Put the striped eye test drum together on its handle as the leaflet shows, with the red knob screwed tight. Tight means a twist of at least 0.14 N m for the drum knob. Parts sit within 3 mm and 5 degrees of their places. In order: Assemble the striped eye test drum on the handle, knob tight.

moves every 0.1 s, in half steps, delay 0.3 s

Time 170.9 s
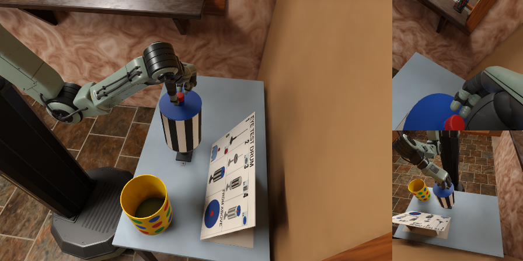C553 R485645398499600499530501595040t520527649i531586650m508585650r487549580e406631373

Rt500505500i500496500m500494500
Rt500505500i500496500m500495500
Rt499500500i500496500m500495500
Rt500499500i500496500m500495500
R500500500i500496500m501500500
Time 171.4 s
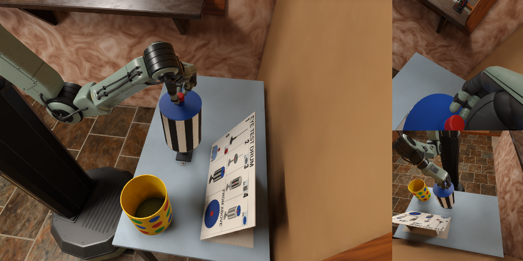C553 R485645397499600499531501595028t520532649i531580650m508577650r487549580e406631373

Ri500496500m500501500
Ri500495500
Ri500495500
Ri500495500
Rt500505499i500499499m500498499
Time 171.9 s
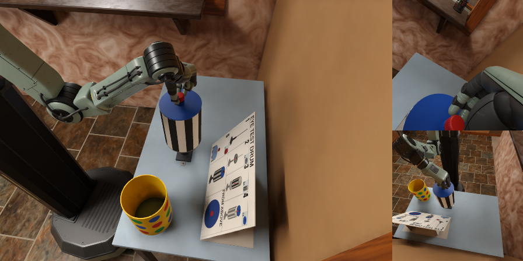C553 R485645397499600499531501595026t520530649i531574650m508576650r487549580e406631373

Rt500509498i499498498m500496498r500500497
Rt500508499i499499499m500497499r500500496
Ri499497499m500497499
Rt500508498i500496499m500496499r500500497
Rt500509498i500495499r500500497
Rr500500497
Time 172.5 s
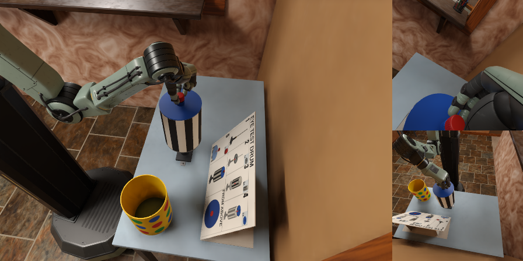C553 R485645397499600500531501595023t520533649i530573650m508576650r487549576e406631373

Rr500501497
R500500500500506500500i499496499r500501497
R500500500500518500500
R500500500500534500500m500495498r500501497
R500500500500550500500
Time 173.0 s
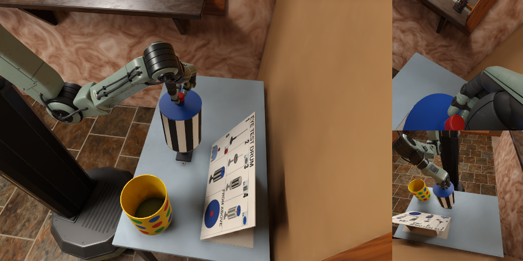C553 R485645397499600500531501595022t520533649i531573650m508575650r487549571e406631373

R501500498500562500500
R501500498498568499500t502510498i499495499m499494498r500501499
R501500498498572499500t503512497i499494498
R501500498499574497500
R499500497499576497500
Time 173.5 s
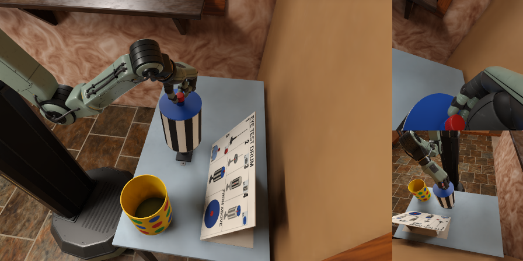C553 R486645397498600500574501568021t519533649i531573650m508575650r487551568e395635376

R499500497498574499500m500494498
R499500497500574500500
R499500497500574500500
R499498497498574499500
R497498496497576501500
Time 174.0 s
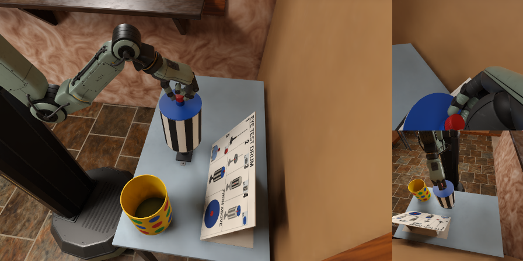C553 R486645397499600501600501509021t520534648i531573650m508575650r487551568e386638381

R497498496499572502500
R496498498499564502500
R496498498499554502500t499511497
R496498498500540500500
R496498498500524500500
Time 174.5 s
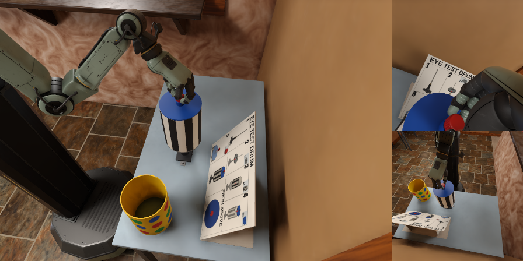C553 R487645396500600501578500438021t521534648i532574650m508575650r487551568e392636388

R496498498499510502500
hold
hold
Rt500505499i499496499m500497499
Rt501500500i500500501m500499500
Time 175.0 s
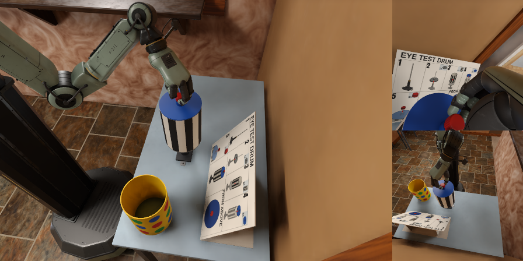C553 R487645396501600501563500422021t520534648i532574650m508575650r487551568e395635391

Rt500499500i500501500m500501500
hold
Rt499499500i500500499m500501500
Ri500501500m500501500
Rt500495500i500505500m500505500r500500501
Rt499493500i500511499m500509500r500498505
Ri499509499r500499506
